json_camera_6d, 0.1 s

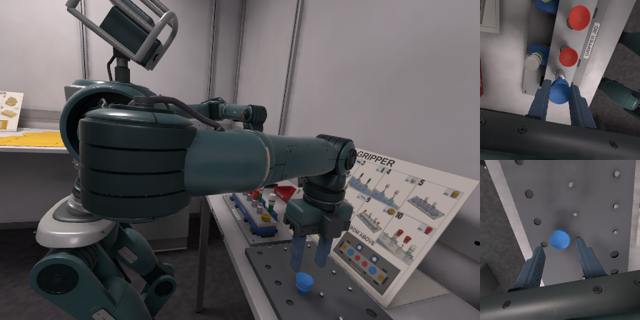R 129 192 429, -11 96 24, 94 2 35, 46. L 27 53 789, -11 96 24, -95 -3 -32, 27. Base. Camera 345, 10 -97 -24
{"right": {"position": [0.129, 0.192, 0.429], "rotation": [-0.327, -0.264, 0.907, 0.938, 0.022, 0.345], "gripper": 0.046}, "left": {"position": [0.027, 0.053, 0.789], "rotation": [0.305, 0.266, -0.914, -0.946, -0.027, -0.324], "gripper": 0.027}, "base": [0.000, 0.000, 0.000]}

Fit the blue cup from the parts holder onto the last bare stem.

{"right": {"position": [0.129, 0.201, 0.430], "rotation": [-0.326, -0.261, 0.909, 0.939, 0.021, 0.343], "gripper": 0.046}, "left": {"position": [0.027, 0.053, 0.789], "rotation": [0.297, 0.266, -0.917, -0.948, -0.030, -0.316], "gripper": 0.019}, "base": [0.000, 0.000, 0.000]}
